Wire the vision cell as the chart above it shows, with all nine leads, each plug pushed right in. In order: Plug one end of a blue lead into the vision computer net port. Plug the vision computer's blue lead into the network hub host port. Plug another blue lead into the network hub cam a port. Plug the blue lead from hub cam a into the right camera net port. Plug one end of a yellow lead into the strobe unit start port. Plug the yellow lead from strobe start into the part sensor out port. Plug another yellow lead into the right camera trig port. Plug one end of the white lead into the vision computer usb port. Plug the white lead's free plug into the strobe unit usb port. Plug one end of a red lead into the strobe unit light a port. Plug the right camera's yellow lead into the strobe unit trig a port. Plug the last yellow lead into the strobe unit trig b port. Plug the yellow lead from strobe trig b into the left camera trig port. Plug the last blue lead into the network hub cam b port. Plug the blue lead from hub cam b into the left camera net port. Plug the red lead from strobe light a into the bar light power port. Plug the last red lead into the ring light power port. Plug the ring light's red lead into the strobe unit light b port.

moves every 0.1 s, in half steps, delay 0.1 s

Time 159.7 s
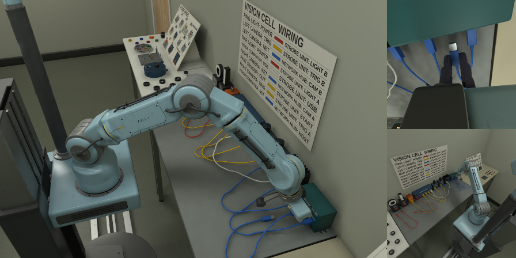C537 R578705410530595509529500404014e501608427

R508512503
R507506501
hold
hold
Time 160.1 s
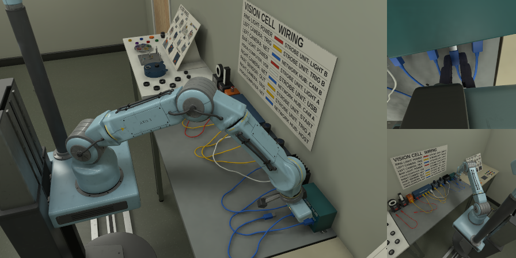C537 R579707411530595509529500404014e502610427

hold
hold
hold
hold
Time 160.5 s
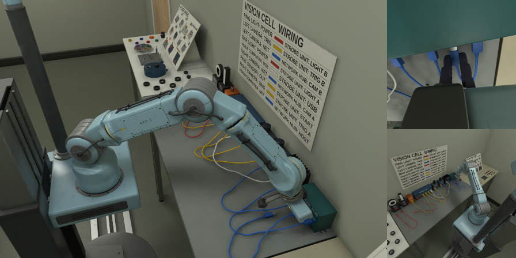C537 R580707411530595509529500404014e502610427

hold
hold
hold
R501500501
R503502503
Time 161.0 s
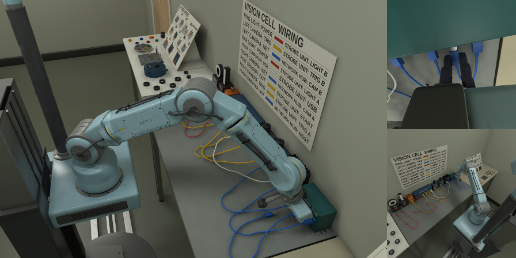C537 R580707411530595509529500404014e502610427

R504502501
R504500501
R504500501
R507500501
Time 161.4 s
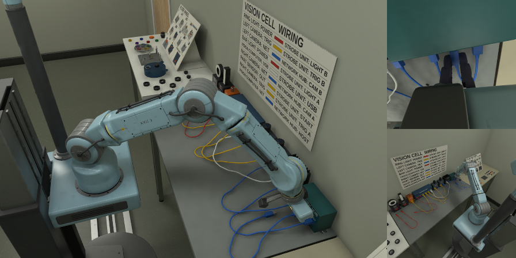C537 R580707411530595509529500404014e502610428

R507500501
R507500501
R508500503
R510502501
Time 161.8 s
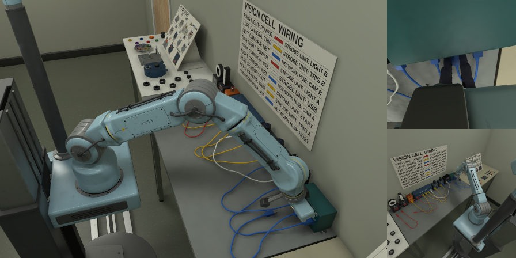C537 R582707411530595509529500404014e503611428

R511500503
R511500503
R513500504
R513500504
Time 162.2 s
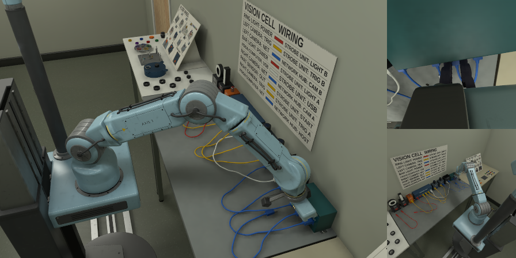C537 R583707412530595509529500404013e504613429

R514500503
R513500504
R513500504
hold
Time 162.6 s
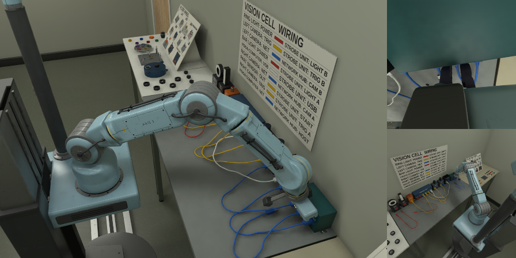C537 R584707412529595508528500404013e504614429

hold
hold
hold
R508500503
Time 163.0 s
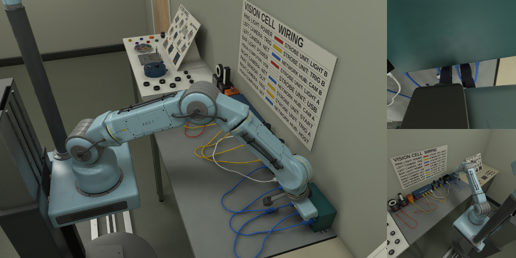C537 R584707412529595508528500404013e504614429

R507502501
R503502500
R500502500
hold
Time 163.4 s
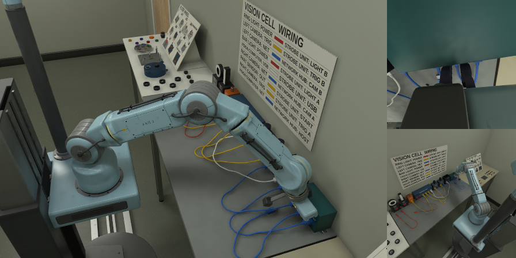C537 R584707412530595508529499404014e504613429

hold
R500500500500500500515
R500500500500500500505
R500500500
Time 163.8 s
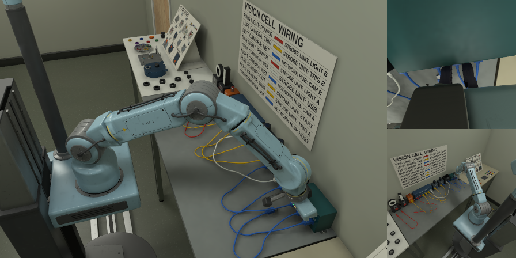C537 R584708412530595508529499404019e504613429

R500500500
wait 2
R500496500
R497492500
R493482499
R487476499
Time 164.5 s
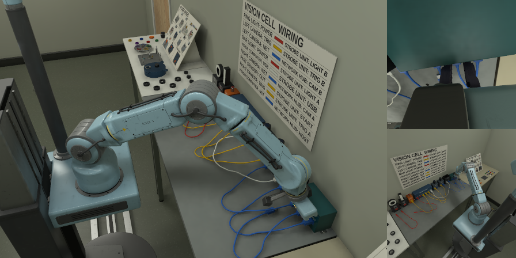C537 R583707412530595508529499404019e504612429

R477474506500498500500
R466478514500494500504
R455488520500492500500
R449498525501492501500
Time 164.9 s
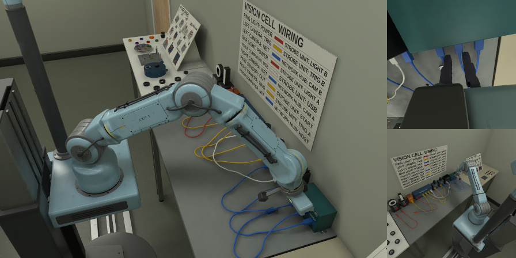C537 R579702414530595509531499405021e500605429

R448502527501490501500
R449504525500490500500
R452508525499492501500
R457512525500494503500e487482507
